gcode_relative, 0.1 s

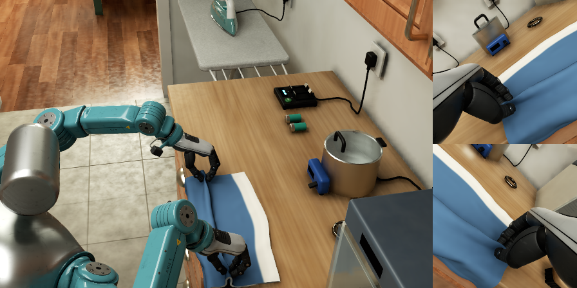R 372 -463 939, 2 -2 -100, 71 -70 3, 4, tips 16 39 122, 21 58 124, 4 58 124. L 599 -239 938, -3 -20 -98, -71 70 -12, 4, tips 16 -40 122, 21 -58 124, 5 -59 124. Camera -229 -841 1806, 66 45 -59, 56 -83 0

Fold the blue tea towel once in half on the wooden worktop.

T1 G91 G1 X-2.7 Y2.8 Z16.0 A0.3 B0.2 C0.1 S0.0
T2 G91 G1 X-2.6 Y2.1 Z16.0 A-0.3 B-0.7 C0.1 S0.0
